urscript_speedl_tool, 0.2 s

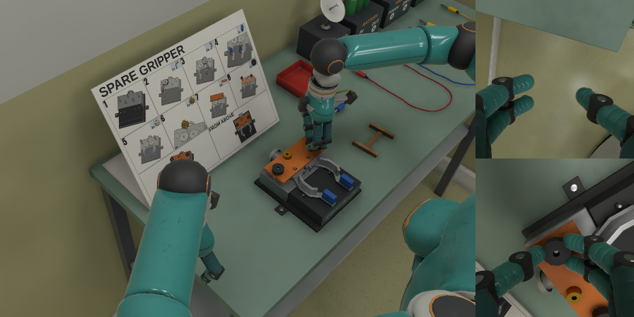R 196 831 792, 0 100 0, 27 0 -96, 17, tips 0 -18 145, 12 16 147, -12 17 146. L -58 776 425, 0 100 0, 84 0 -54, 40, tips 0 29 145, 12 -28 147, -12 -28 146. Base. Camera 915, 2 75 66, 100 -3 0

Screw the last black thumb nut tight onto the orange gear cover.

speedl(in_tool([0.004, 0.000, -0.002, -0.02, -0.03, 2.13]), a=5) # right
rq_move(251) # right
set_thumb([0.000, 0.000, 0.000]) # right
set_index([0.000, 0.000, 0.000]) # right
set_middle([0.000, 0.000, 0.000]) # right
speedl(in_tool([0.000, 0.000, 0.000, 0.00, 0.00, 0.00]), a=5) # left
rq_move(173) # left
set_thumb([0.000, 0.000, 0.000]) # left
set_index([0.000, 0.000, 0.000]) # left
set_middle([0.000, 0.000, 0.000]) # left
set_base([0.000, 0.000, 0.00])
